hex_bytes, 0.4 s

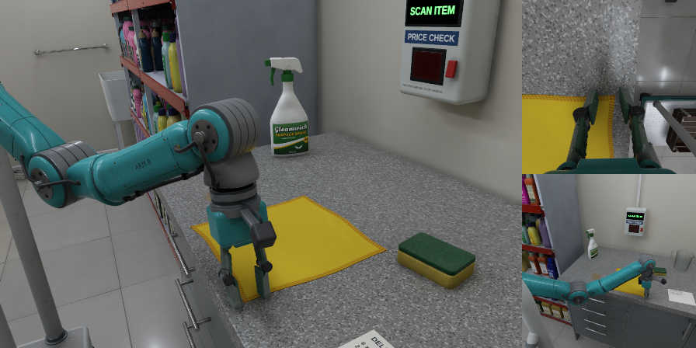R -41 371 472, 6 99 -12, -90 0 -43, 32. Camera 1298, -2 38 93, 100 6 0

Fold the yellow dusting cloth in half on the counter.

7F97978098097F9800EDF
